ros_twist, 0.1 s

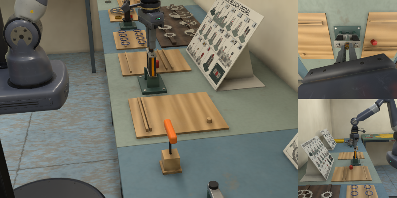R 483 16 1013, 0 0 -100, -28 96 0, 12. Base. Camera 295 -1205 1456, 13 87 -47, 99 -15 -2

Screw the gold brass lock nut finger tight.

twist: {linear: {x: 0.000, y: 0.000, z: 0.000}, angular: {x: 0.00, y: 0.00, z: 0.00}}
gripper: {position: 0.009}
cmd_vel: {linear: {x: 0.000, y: 0.000}, angular: {z: 0.00}}
